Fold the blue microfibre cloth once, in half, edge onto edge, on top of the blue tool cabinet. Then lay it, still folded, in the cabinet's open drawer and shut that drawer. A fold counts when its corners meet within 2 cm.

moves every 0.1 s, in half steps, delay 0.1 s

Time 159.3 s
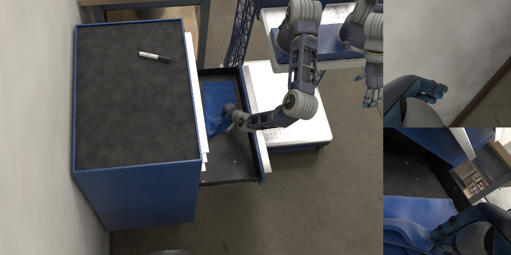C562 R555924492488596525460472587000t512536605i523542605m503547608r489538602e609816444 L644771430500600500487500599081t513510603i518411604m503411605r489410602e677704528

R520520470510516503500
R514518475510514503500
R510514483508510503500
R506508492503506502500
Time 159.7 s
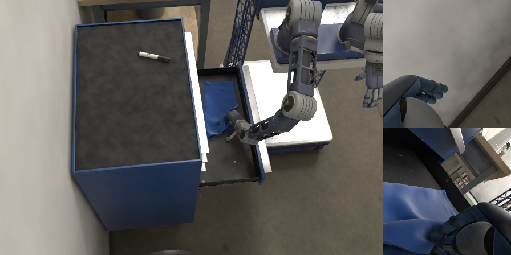C562 R559927487488594533469465588000t511536605i523542605m503547608r489538602e608819445 L644771430500600500487500599081t513510603i518411604m503411605r489410602e677704528

hold
hold
hold
R500498500492498497500
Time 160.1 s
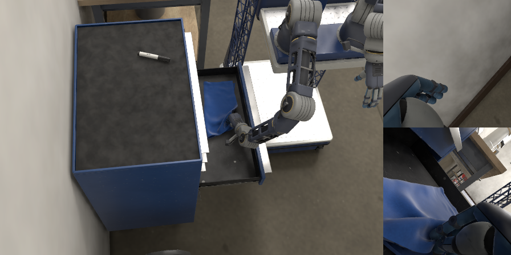C562 R559928485488593535472463589000t511536605i523542605m503547608r489538602e608821445 L644771430500600500488500599081t513510603i518411604m503411605r489410602e677704528

R500500500485496494500
R500504500476496492500
R502506501472496491500
R502504501470494490500
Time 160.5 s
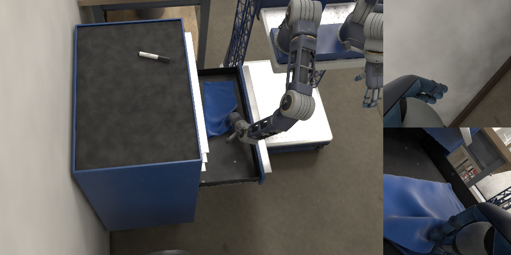C562 R559929485492597523468476592000t511536605i523542605m503547608r489538602e606817444 L644771430500600500488500599081t513510603i518411604m503411605r489410602e677704528

R502502501472494491500
R500502503478496493500
R499502504486496495500
R500500503492498497500
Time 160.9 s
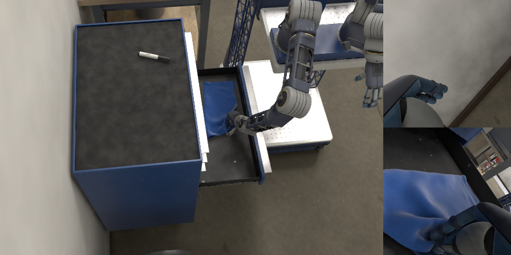C562 R560930485498600505464495593000t512536605i523542605m503547608r489538602e601811444 L644771430500600500487500599081t513510603i518411604m503411605r489410602e677704528

hold
hold
hold
Rt504524490i494491496m500489494r500502500
R499498502t502508497i495500499m500499497r499510501
